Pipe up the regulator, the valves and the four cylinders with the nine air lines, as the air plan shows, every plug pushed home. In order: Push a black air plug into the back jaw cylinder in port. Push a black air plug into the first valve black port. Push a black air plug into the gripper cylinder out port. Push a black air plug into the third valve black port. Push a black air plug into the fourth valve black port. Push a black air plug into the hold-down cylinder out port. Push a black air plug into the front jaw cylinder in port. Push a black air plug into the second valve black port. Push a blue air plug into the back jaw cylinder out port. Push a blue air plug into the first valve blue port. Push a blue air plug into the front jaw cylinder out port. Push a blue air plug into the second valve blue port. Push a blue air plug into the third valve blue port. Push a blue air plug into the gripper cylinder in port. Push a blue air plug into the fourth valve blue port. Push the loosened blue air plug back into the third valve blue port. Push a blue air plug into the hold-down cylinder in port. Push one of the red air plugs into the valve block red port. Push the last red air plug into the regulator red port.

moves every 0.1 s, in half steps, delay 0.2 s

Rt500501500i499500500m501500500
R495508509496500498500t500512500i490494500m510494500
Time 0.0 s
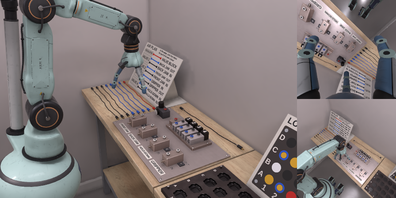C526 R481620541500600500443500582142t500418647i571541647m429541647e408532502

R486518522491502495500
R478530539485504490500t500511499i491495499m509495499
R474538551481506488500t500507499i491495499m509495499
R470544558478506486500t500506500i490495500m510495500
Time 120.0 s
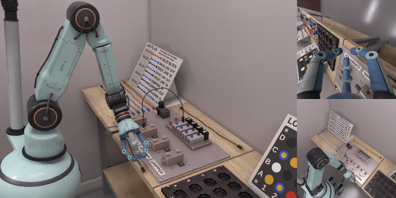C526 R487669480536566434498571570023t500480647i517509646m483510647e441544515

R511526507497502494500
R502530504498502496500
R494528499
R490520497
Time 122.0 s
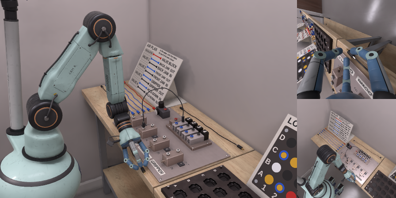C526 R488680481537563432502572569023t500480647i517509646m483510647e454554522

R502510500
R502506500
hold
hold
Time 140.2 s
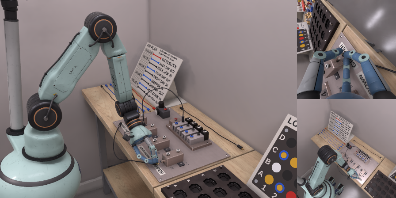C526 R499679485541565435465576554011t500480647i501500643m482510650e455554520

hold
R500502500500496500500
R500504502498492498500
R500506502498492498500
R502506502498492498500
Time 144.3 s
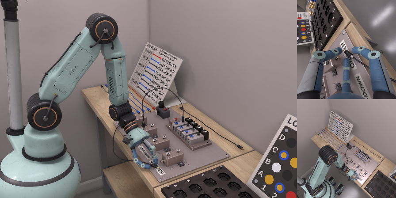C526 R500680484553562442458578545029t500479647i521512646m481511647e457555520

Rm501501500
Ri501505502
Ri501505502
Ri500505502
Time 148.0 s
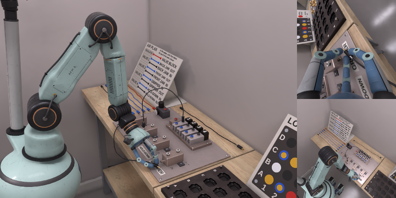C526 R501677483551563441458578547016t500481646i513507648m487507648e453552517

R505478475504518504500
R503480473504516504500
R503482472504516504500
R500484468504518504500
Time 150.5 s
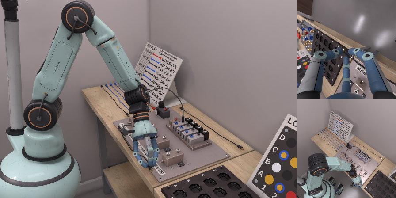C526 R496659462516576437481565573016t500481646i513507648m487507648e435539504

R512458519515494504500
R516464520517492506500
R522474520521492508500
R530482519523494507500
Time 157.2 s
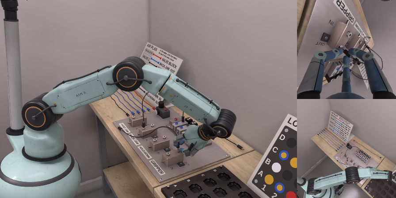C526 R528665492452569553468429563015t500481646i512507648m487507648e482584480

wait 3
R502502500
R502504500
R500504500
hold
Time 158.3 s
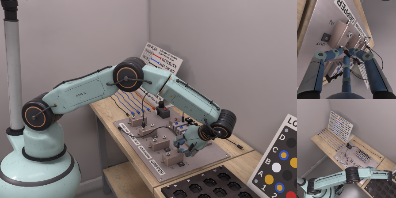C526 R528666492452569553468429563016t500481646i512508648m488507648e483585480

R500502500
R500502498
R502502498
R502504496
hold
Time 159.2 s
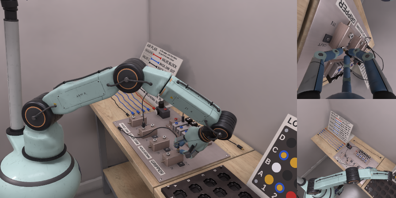C526 R528667491452569553468429563014t500481646i511507648m489507648e483586480

Rm505498500
Ri494498500
Rm506498499
hold
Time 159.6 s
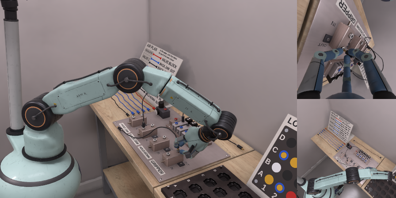C526 R528667491452569553468429563013t500481646i511507649m490507649e483586480

hold
Ri496499499m504499499
Ri499500499m501499499
Rt500499500i501501500m499500500
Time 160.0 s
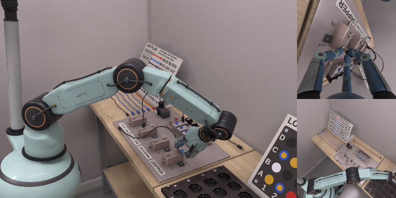C526 R528667491452569554468429563013t500481646i511507650m491508650e483586480

Rt500496500i503502500m497501500
Rt500494500i504503500m495503500
Rt500493500i512507497m486507497
Rt500498500i509505497m490504497
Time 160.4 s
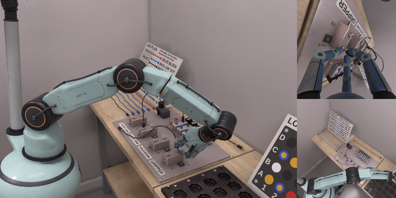C526 R528667491452569553468429563018t500478646i513508650m489508650e483586480

Rt500503500i505502497m494502498
Rm499499499
R500498502i499499499
R498498504i499499500m501499500
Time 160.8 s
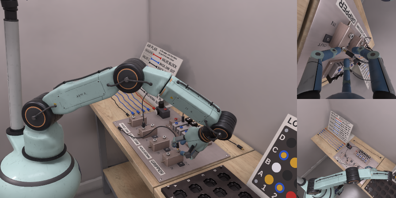C526 R528667491452569553468429563030t500477646i520512647m480512647e483586480

R496498504496500496500
R496496504491500491500m501500500
R496494504486498485500
R496496504482498482500
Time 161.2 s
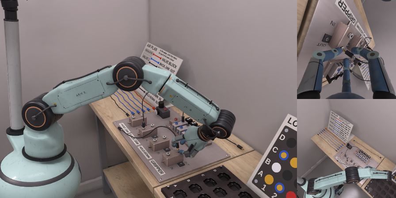C526 R528666492455574550465433566028t500479646i519511647m481511647e482582481

R496496504480498482500
R496496504480498482500
R496496504480498482500
R496496504480498480500
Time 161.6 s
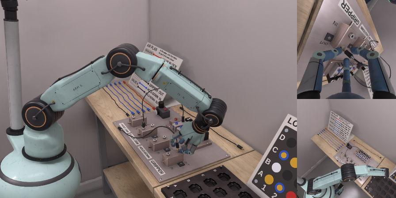C526 R527666493463584540456447572028t500479646i519511647m481511647e476572486

R496496504480498480500
R496496504480498482500
R496496504480498482500
R495496507480498482500
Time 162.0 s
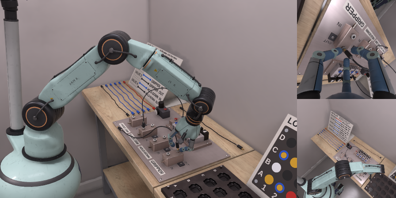C526 R527666493477594525449467579028t500479646i519511647m481511647e469562492

R495496507480498482500
R494498505480498482500
R496498504480498482500
R496498504482498482500
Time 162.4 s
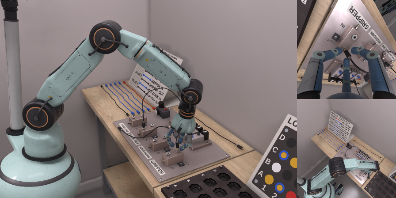C526 R526665494488599512445483581028t500479646i519511647m481511647e462555497

R496498504484498486500
R498500504489498489500
R500500502
hold
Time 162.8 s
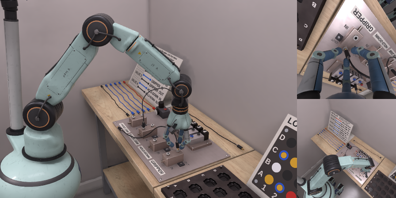C526 R526665494499600501442499582028t500479646i519511647m481511647e456551500

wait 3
Rt500505500i495497500m505497500
hold
Ri495497500m505497500
Rt500505500i495497499m505497499
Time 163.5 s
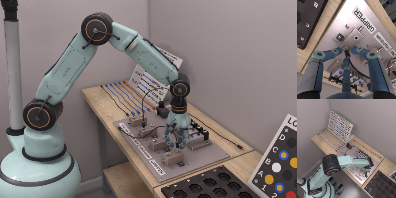C526 R526665494499600500442499582021t500482646i516509647m484510647e456551500

Ri495497499m505497499
Rt500505500i495497500m505497500
Rt500505500i500501500m501500500
Rt500505500i500501500m500501500
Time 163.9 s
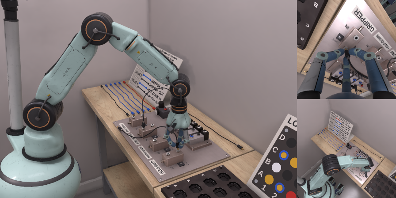C526 R526665494499600501442499582012t500486646i512507647m488507647e456551500

Rt500501500i497499499m503499499
Rt500508495i485491492m515491492
Rt500516489i474484482m526484482
Rt500523484i468482474m532482474
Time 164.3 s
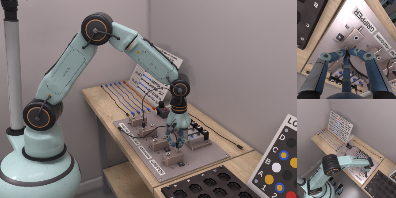C526 R526665494499600501442499582010t500490647i512507647m488508647e456551500

hold
Ri469484476
Rt500521486
Ri469485476
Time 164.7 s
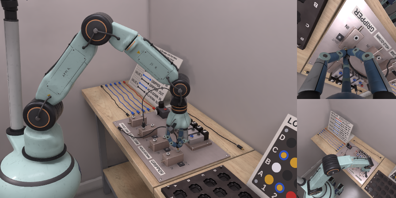C526 R526665494499600500442499582005t500491645i511505646m489506646e456551500

hold
R500500498
R502502496
hold
R502502498
R502506498
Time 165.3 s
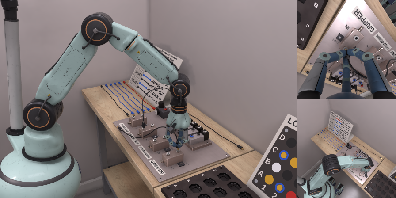C526 R526665494499600501442499582005t500491645i510505646m489506646e456551500

R502508498
R502508496
R502510496
R502512498
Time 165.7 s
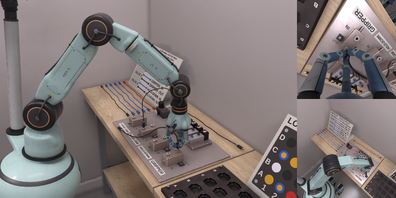C526 R526666494499600501442499582005t500491645i510505646m489506646e457551500

R500514498
R500516498
R500518498i469486476
R500520498
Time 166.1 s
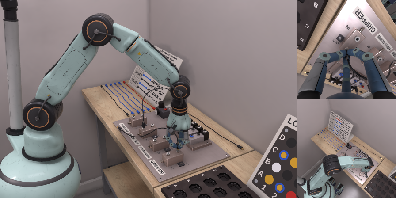C526 R526666494500600501442499582005t500491645i510505646m489505646e457552500

R500520500t500521486i470484476m530483476
R500522500
R500520500
hold
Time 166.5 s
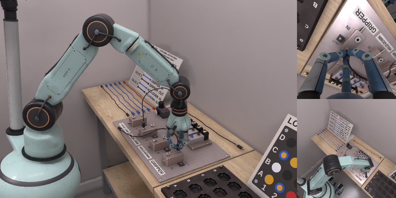C526 R526668494500600501442499582005t500491645i510504646m489505646e458552500

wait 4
R498520500
R498522498
hold
R500522500
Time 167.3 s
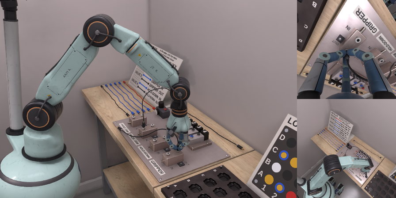C526 R526668494500600501442499582005t500491645i510504645m489505646e458552500

hold
hold
hold
R498518500
R498514500
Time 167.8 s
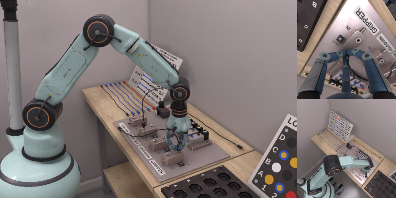C526 R526668493500600501442499582005t500491645i510504645m489505646e458552500

R498510500
R498506502
R498502500
R500498500
R498494500
R498492500
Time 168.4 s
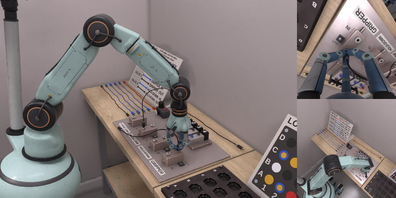C526 R526668494499600501442499582005t500490645i510504645m489504646e458552500

hold
hold
hold
hold
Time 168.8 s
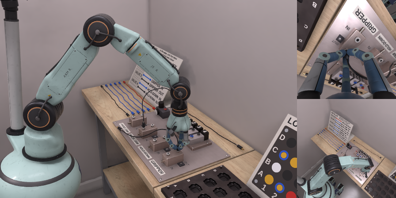C526 R526668494499600501442499582006t500490645i510504646m489504646e457552500

hold
R500496500t500512494i484492490m517491490
R500498500t500499500i499500500m501500500
R498500500t500498500i502501500m498501500
R498498500t500496500i503502500m497502500
R498484500t500494499i505504499m495504499
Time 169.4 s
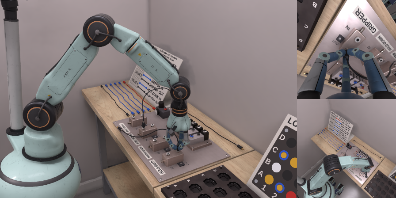C526 R526667494500600501442499582010t500487646i512505646m487505647e457552500

R500466500t500493500i505505500m495505500
R500448500m497503500
R498434500
R494430501500506500500
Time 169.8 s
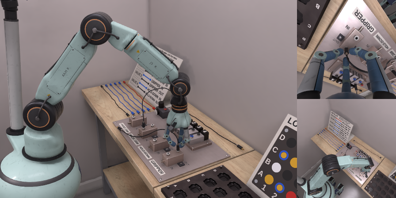C526 R526661494500600500442499582022t500481646i517509646m483509646e454549500

R488430501500512500500
R480436504500516502500
R475442507500516502500
R483464506
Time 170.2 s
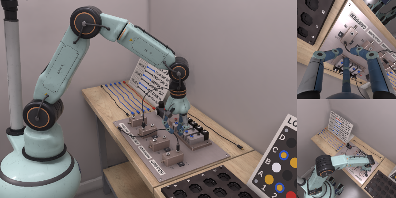C526 R523646494500600501449499586024t500480646i517510646m482509646e446544501

hold
hold
hold
R481490508500512502500
